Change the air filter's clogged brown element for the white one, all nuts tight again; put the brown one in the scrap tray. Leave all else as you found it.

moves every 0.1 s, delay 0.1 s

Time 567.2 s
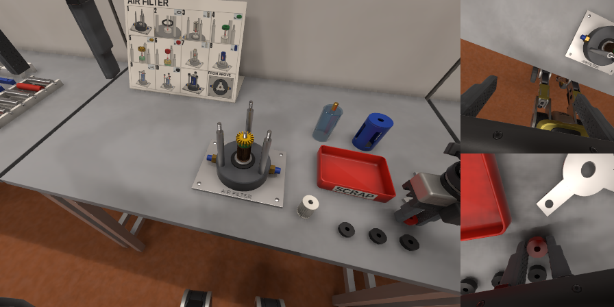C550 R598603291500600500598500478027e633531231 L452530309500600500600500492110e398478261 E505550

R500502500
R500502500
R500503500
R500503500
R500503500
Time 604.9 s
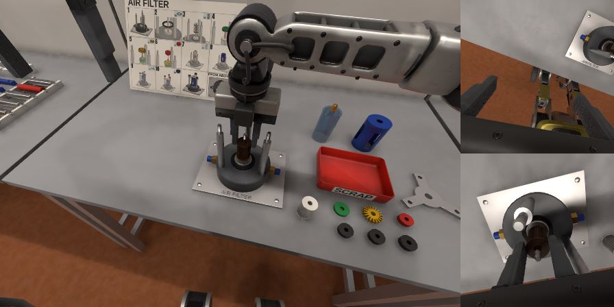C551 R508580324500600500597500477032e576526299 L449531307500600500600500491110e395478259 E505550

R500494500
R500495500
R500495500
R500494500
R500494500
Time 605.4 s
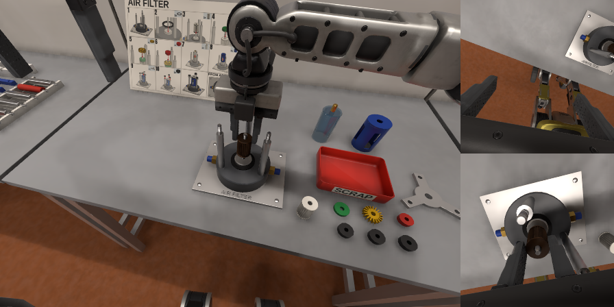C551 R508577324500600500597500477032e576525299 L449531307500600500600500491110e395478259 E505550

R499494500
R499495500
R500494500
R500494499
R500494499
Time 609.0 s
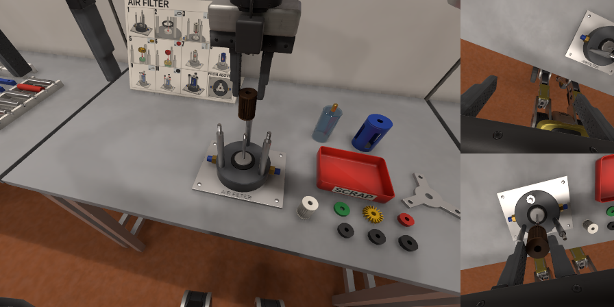C551 R509548323500600500597500477032e574509297 L449531307500600500600500491110e395478259 E505550

R540489498
R545496498e537496483
R548503497e539495478
R548507496
R548511496
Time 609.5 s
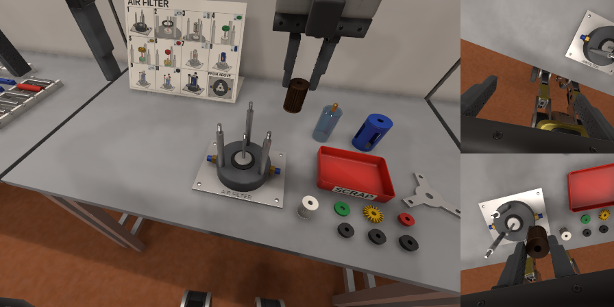C551 R531544322500600501597500477032e591504289 L449531307500600500600500491110e395478259 E505550

R547514496
R545517495
R544519494e531513475
R543522495
R542525496
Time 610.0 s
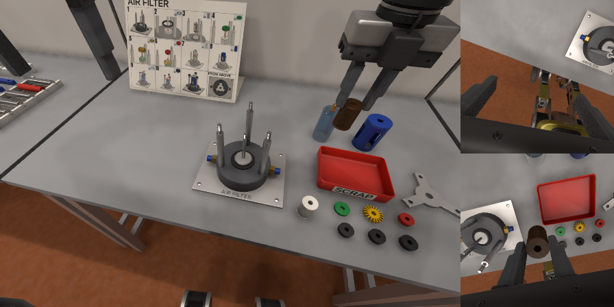C551 R556553320500600501597500477032e610512276 L449531307500600500600500491110e395478259 E505550

R538530497
R532533497
R525538497
R518541498
R512540500
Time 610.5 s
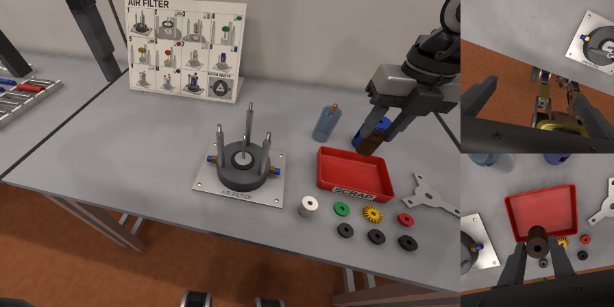C551 R573572318500600500597500477032e620521264 L449531307500600500600500491110e395478259 E505550

R507537502
R503532502
R501527500
R500522500
R500518500
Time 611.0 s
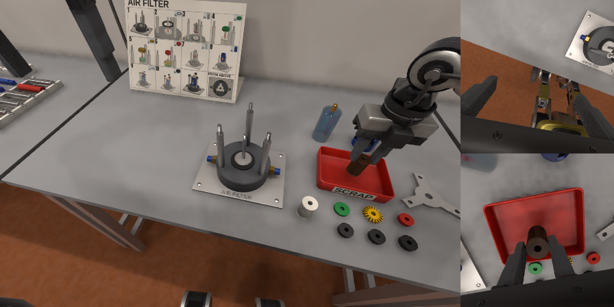C551 R576589318500600500597500477032e622528263 L449531307500600500600500491110e395478259 E505550

R499510500
R500503500
hold
R500500500
hold
R500501500
R501502500
R501502500
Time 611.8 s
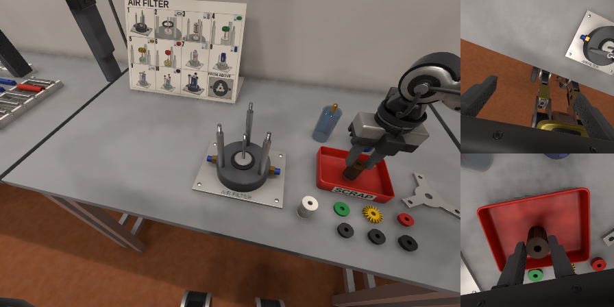C551 R576593318500600500597500477032e621530263 L449531307500600500600500491110e395478259 E505550

R500502500
R500502500
R500502500
R500502500
R500502500
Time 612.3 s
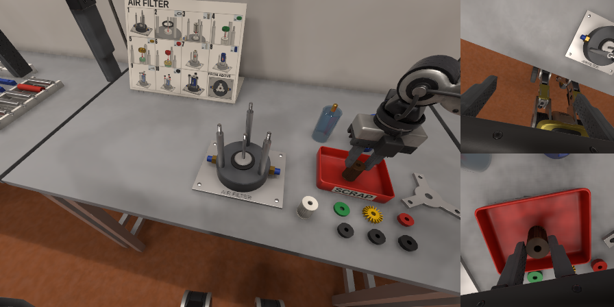C551 R576594318500600500597500477032e621530263 L449531307500600500600500491110e395478259 E505550

R500502500
R500502500
R500502499
R500500500
hold
hold
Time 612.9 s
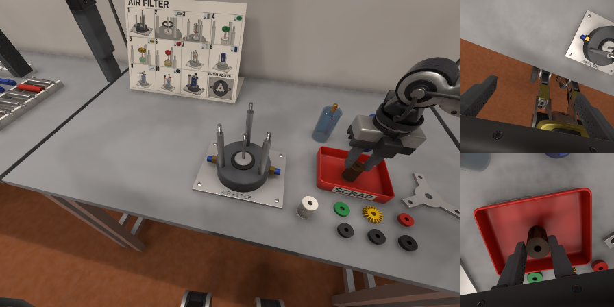C551 R576595318500600500597500477032e621531263 L449531307500600500600500491110e395478259 E505550

hold
hold
hold
R500500500500500500515
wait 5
R501496500
R501492500
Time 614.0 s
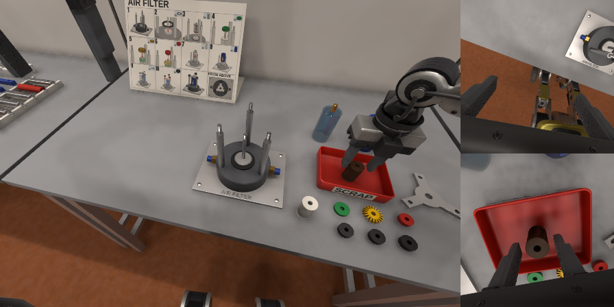C551 R576595318500600500597500477047e621531263 L449531307500600500600500491110e395478259 E505550

R500487500
R498484499
R495479497
R490476494
R483483488
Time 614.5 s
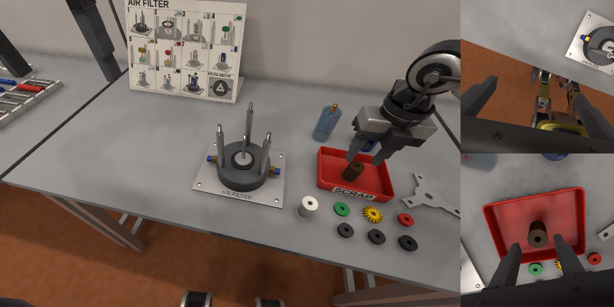C551 R575587318500600500597500477047e622528262 L449531307500600500600500491110e395478259 E505550

R476493483
R472498479
R471499479
R471500480
R472501481
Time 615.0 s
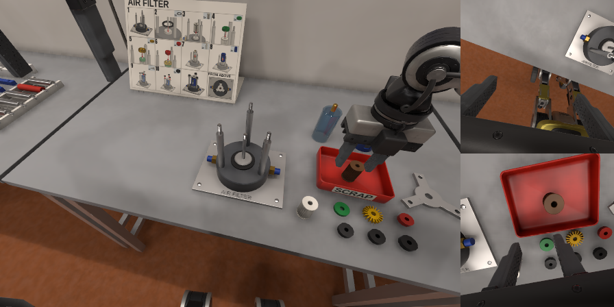C551 R563583309501600501597500477047e620527265 L449531307500600500600500491110e395478259 E505550

R472501482
R472500482e490496515
R472501482
R474503482
R481509486
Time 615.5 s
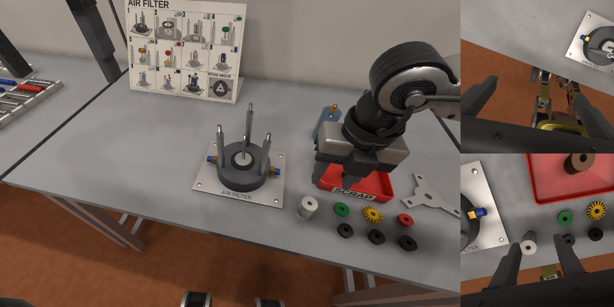C551 R548583299501600501597499477047e615526273 L449531307500600500600500491110e395478259 E505550

R488515490
R494518495
R498515499
R500509501
hold
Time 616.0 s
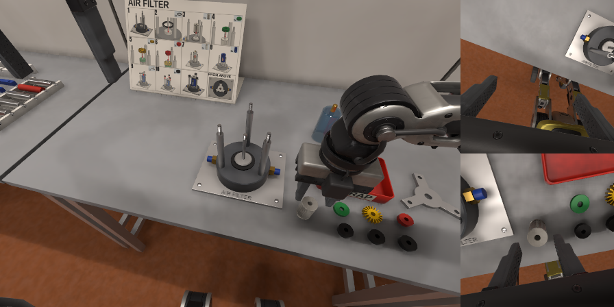C551 R542590294501600500597499477047e611530277 L449532307500600500600500491110e395478259 E505550

hold
hold
R500501500500500500495
R500502500
R500503500
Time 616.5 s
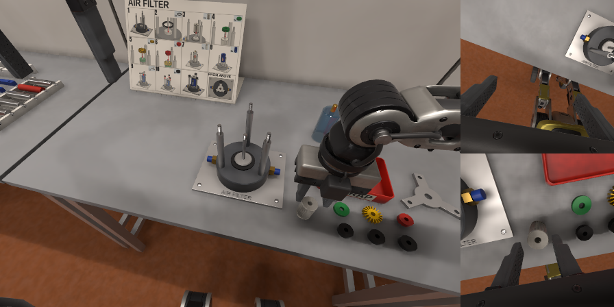C551 R542591294500600500597500477042e611531277 L449532307500600500600500491110e395478259 E505550

R500504500
R501505500
R501505500
R501506500
R501506499
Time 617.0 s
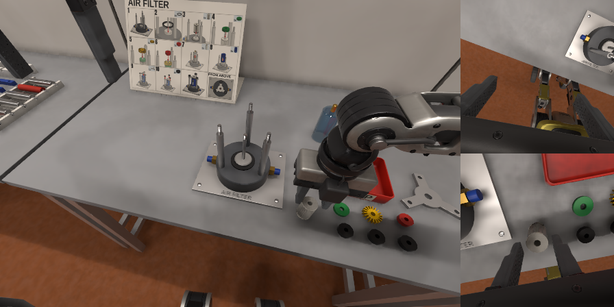C551 R542593294500600500597500477042e612532277 L449532307500600500600500491110e395478259 E505550

R500505499
R500503500
R500503500
R500502501
R500501501
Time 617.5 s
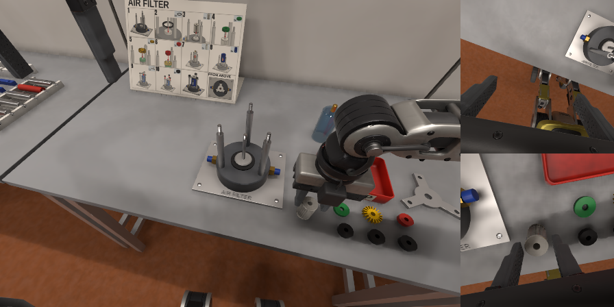C551 R542596294500600500597500477042e612533277 L449532307500600500600500491110e395478259 E505550

R500500500500500501500
hold
R500500500
R500500500500500500493
hold
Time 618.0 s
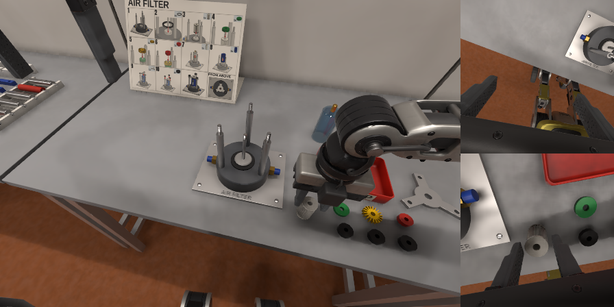C551 R542596294499600500597501477042e612533276 L449532307500600500600500491110e395478259 E505550

R500500500500500500493
R500500500500500500493
hold
R500500500500500500493
hold
R500501500500500500493
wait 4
R500497500
R500492500
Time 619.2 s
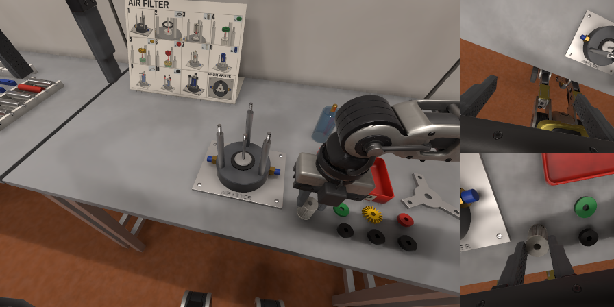C551 R542596294499600500597501477031e612533276 L449532307500600500600500491110e395478259 E505550

R499486500
R499482501
R500478500
R502473499e501484499 Le500501500
R501467499
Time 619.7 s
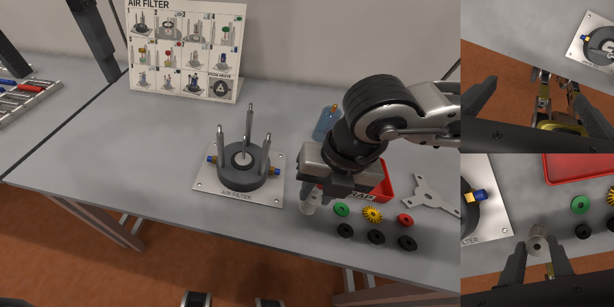C551 R542588294499600500597501477031e612530276 L449532307500600500600500491110e395478259 E505550

R500462500
R500458501
R501454501
R501452502
R499452503e494475500
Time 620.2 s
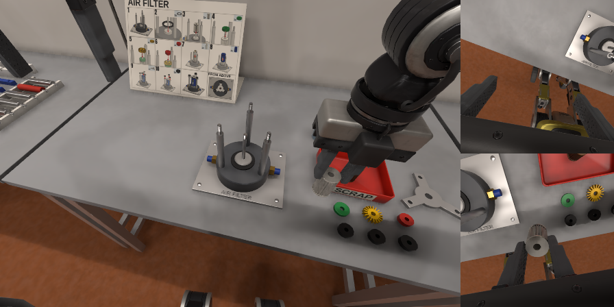C551 R543567294499600501597501477031e612519275 L449531307500600500600500491110e395478259 E505550

R492456508
R484461514
R474473522
R467486527
R463495530
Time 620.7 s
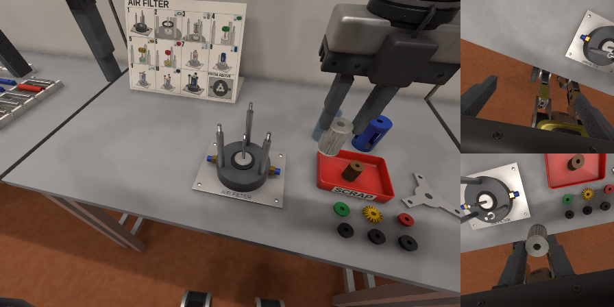C551 R536545300499600500597501477031e604508281 L449531307500600500600500491110e395478259 E505550

R462499530e462492522
R463502530
R465504529
R468508527
R473512524
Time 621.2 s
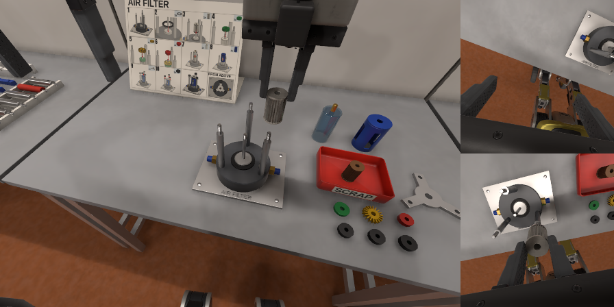C551 R518544315500600500597500477031e583505293 L449531307500600500600500491110e395478259 E505550

R483518516
R492523508
R497522503
R499518500
R500513500
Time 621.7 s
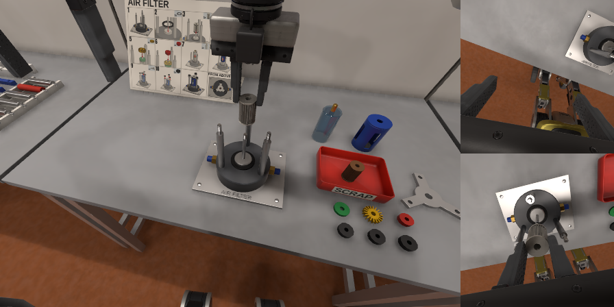C551 R508553323500600500597500477031e575509297 L449531307500600500600500491110e395478259 E505550

R501510500
R500507500
R500507500
R500508500
R500508500
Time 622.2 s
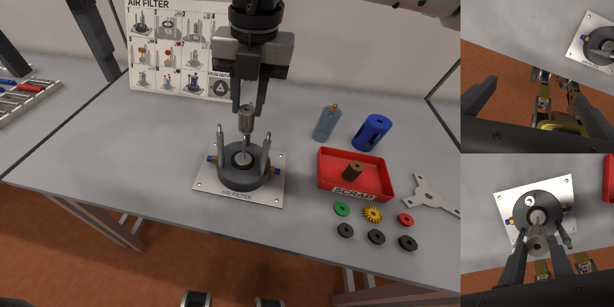C551 R508558323499600500597501477031e575512297 L449531307500600500600500491110e395478259 E505550

hold
hold
R500500500
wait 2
R500501500
R501502500
R501503500
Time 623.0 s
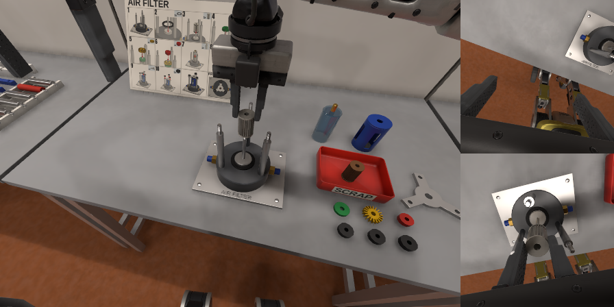C551 R508561323499600500597501477031e576513298 L449531307500600500600500491110e395478259 E505550

R500504500
R500504500
R500505501
R500505501
R500505500
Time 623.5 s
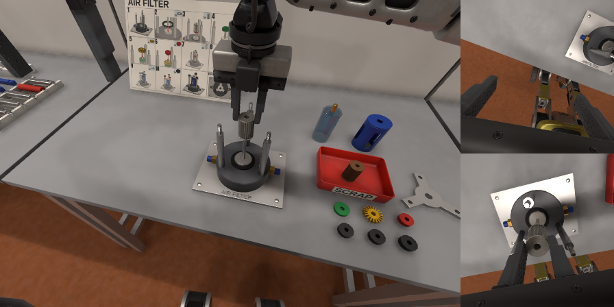C551 R508563323499600500597501477031e576514298 L449531307500600500600500491110e395478259 E505550

R500505499
R500504499
R500504500
R500504500
R500500500
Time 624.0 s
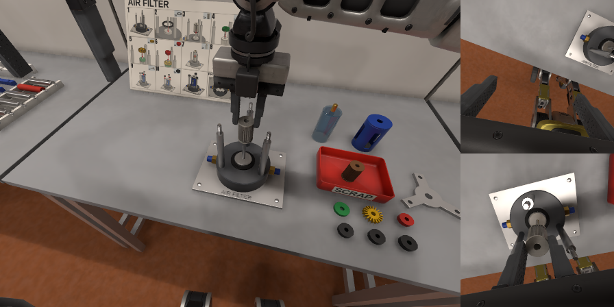C551 R508565323499600500597501477031e576515298 L449531307500600500600500491110e395478259 E505550

hold
hold
hold
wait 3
R501500501
hold
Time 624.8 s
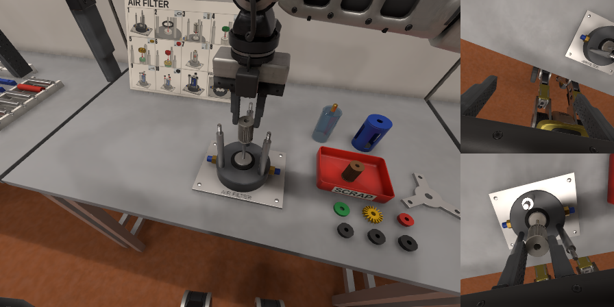C551 R508565323499600500597501477031e576515298 L449531307500600500600500491110e395478259 E505550

hold
R501501501
R501503501
R501504501
R500504501
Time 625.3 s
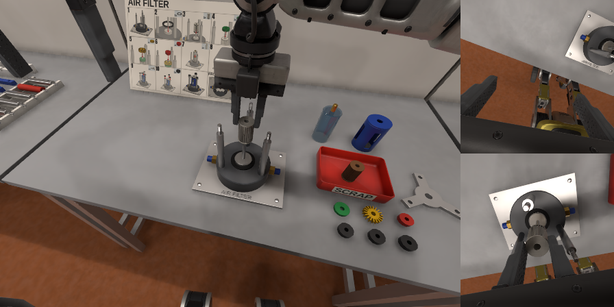C551 R508566324499600500597501477031e576515298 L449531307500600500600500491110e395478259 E505550

R500504501
R500504501
R500505500
R500505500
R499505501
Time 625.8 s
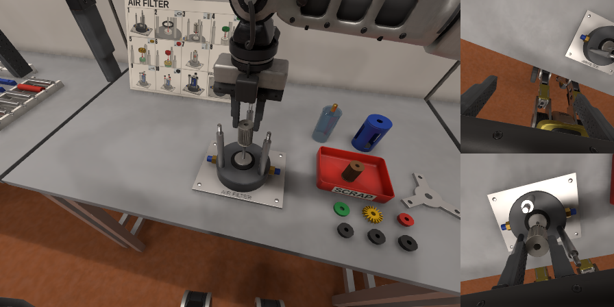C551 R508568324499600500597501477031e576516298 L449531307500600500600500491110e395478259 E505550

R499504501
R500505501
R500505501
R500505500
R500504501
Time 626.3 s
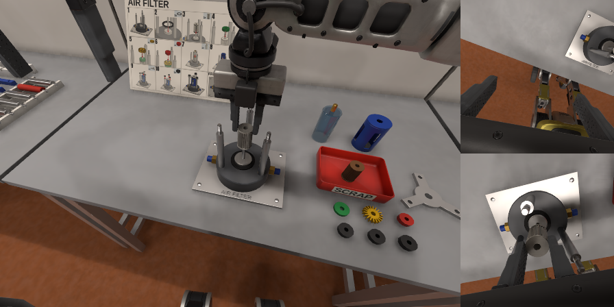C551 R508570324500600500597500477031e576518298 L449531307500600500600500491110e395478259 E505550

R500504501
R501504501
R501505501
R500505500
R500506500
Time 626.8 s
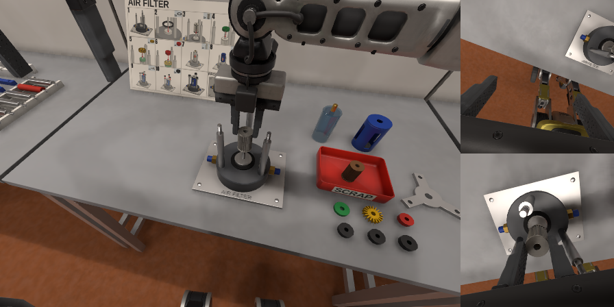C551 R508572324499600500597501477031e576519299 L449531307500600500600500491110e395478259 E505550

R500505500
R501505500
R501505500
R500505500
R500504500
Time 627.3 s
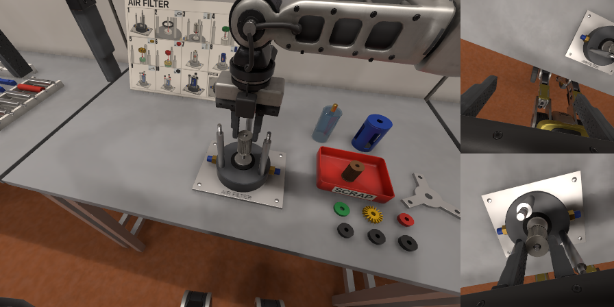C551 R508575323499600500597501477031e577520299 L449531307500600500600500491110e395478259 E505550

R500504501
R500505501
R500505501
R500505501
R500505501
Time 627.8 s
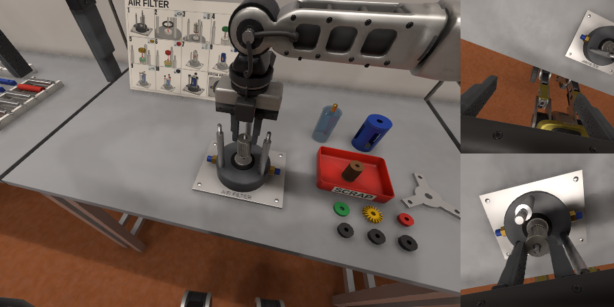C551 R508577323499600500597501477031e576521299 L449531307500600500600500491110e395478259 E505550

R500505501
R500498501
hold
hold
hold
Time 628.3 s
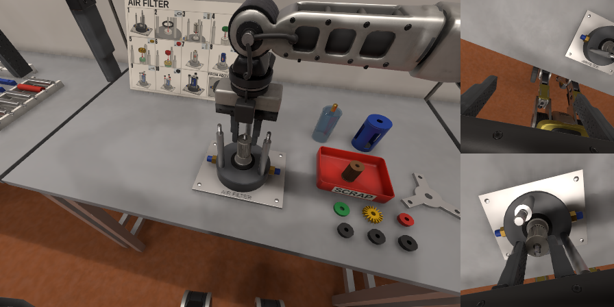C551 R508578323500600500597500477031e576522299 L449531307500600500600500491110e395478259 E505550

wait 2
R500500501
R500501501
R500502501
R500504501
R501504501
R501504500
R501504500
R500504501
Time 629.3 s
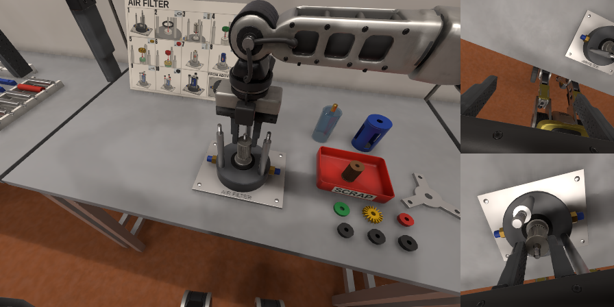C551 R508579323499600500597501477031e577523299 L449531307500600500600500491110e395478259 E505550

R500503501
R500503500
R500503500
R500504501
R500504501
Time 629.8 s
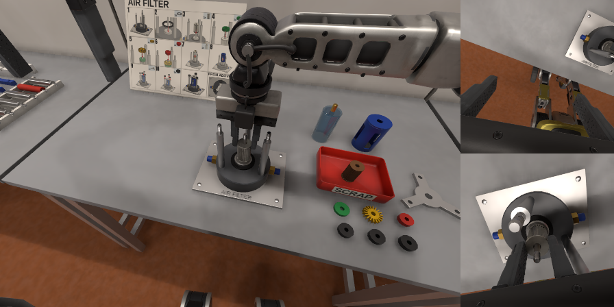C551 R508581323499600500597501477031e577523299 L449531307500600500600500491110e395478259 E505550

R499503501
R499503501
R500500501
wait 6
R500502501
R500504501
R500505501
R500506501
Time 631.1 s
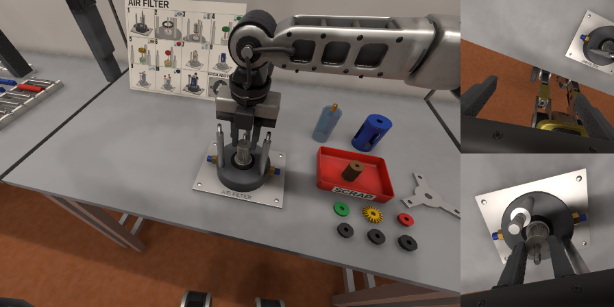C551 R508582324499600500597501477031e576524299 L449531307500600500600500491110e395478260 E505550

R500505501
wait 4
R500500501
hold
hold
hold
R500500500
hold
hold
hold
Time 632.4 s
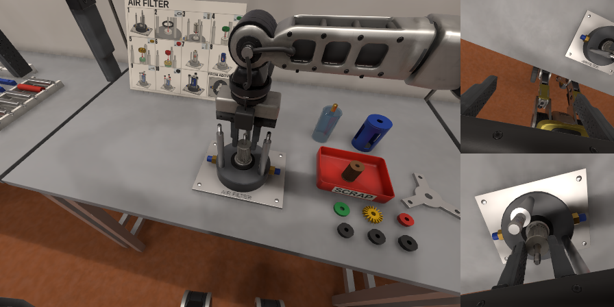C551 R508582323499600500597501477031e576524299 L449531307500600500600500491110e395478259 E505550

R500500500500500500514
R500500500500500500513
hold
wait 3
R500499500
R499497500
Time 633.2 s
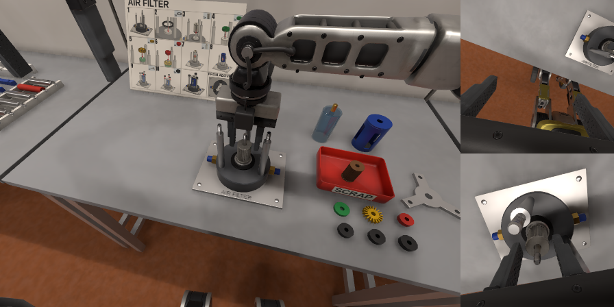C551 R508582323499600500597501477044e576524299 L449531307500600500600500491110e395478259 E505550

R499491500
R500484499
R500477500
R500473500
R500467501
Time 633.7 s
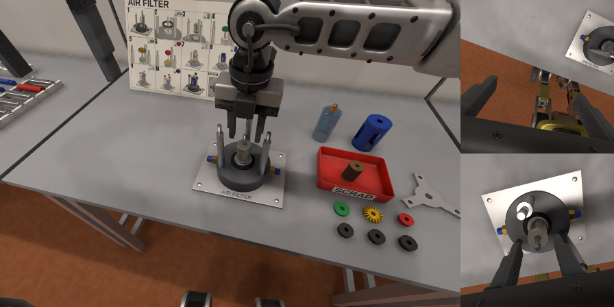C551 R508574323499600500597501477044e576521299 L449531307500600500600500491110e395478259 E505550

R501463500
R508461498
R517463495
R529477489
R537492483
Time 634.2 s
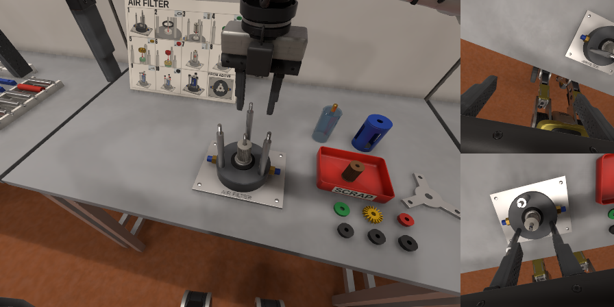C551 R513554322499600501597501477044e579512296 L449531307500600500600500491110e395478259 E505550

R542501481
R543504481499500499500
R542507481
R541510481e537506474
R541515482
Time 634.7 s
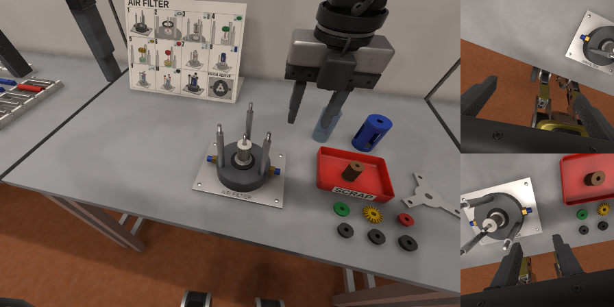C551 R535556312500600500597500477044e599514286 L449531307500600500600500491110e395478259 E505550

R541519482
R537526482
R532531483
R527535483
R524538485
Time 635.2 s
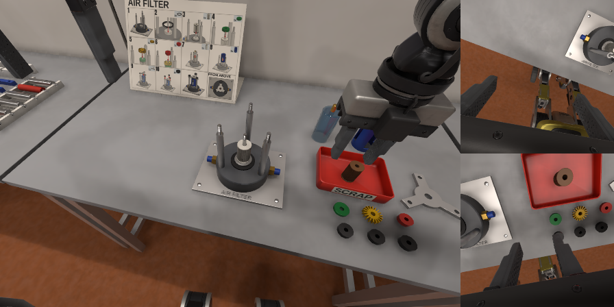C551 R555569302500600500597500477044e617521270 L449532307500600500600500491110e395478259 E505550

R519540489
R513540492
R509538495
R506534496
R503530498e501507498
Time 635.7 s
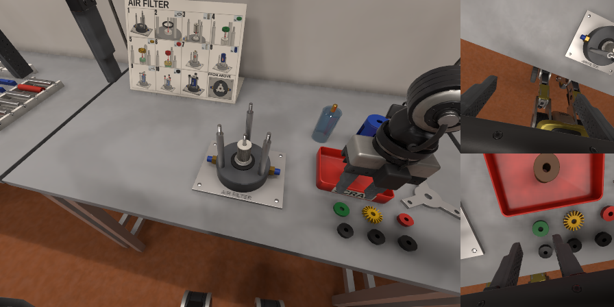C551 R563589297500600500597500477044e623531259 L449531307500600500600500491110e395478259 E505550

R501526499
R500520499
R500515498
R500511498
R500509499
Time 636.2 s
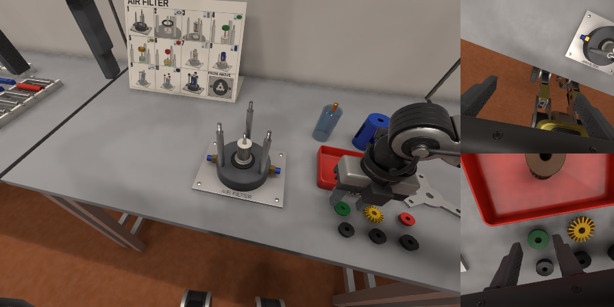C550 R566601299500600500597500478044e626533261 L452530309500600500600500492110e398478261 E505550

hold
hold
R500500500
hold
R500500500500500500496
R501501500
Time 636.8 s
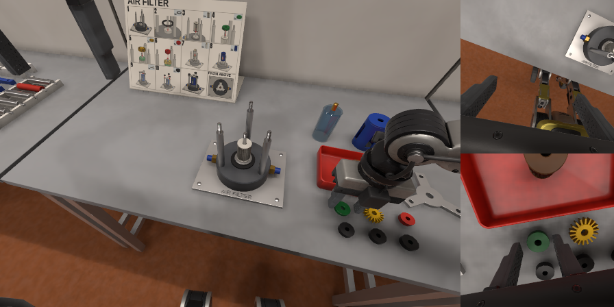C550 R566603298500600500597500478041e626534261 L452530309500600500600500492110e398478261 E505550

R501502499
R501502499
R501502500
R500503500
R500503500
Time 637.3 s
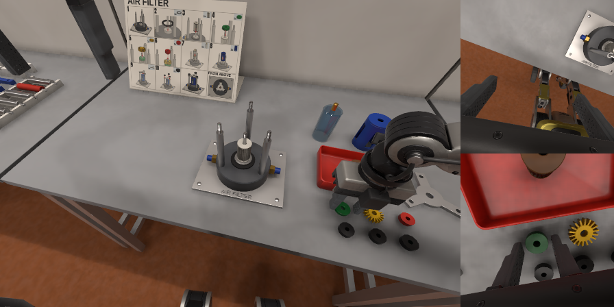C550 R567604298500600500597500478040e626534260 L452530309500600500600500492110e398478261 E505550

R500502500
R500502500
R500502500
R500502500
hold
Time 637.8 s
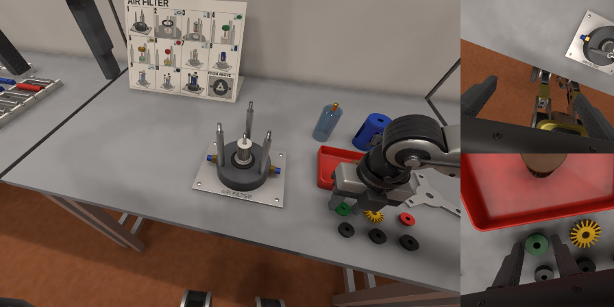C550 R566605298500600500597500478040e626535261 L452530309500600500600500492110e398478261 E505550

hold
hold
R500500500500500500493
hold
R500500500500500500493
hold
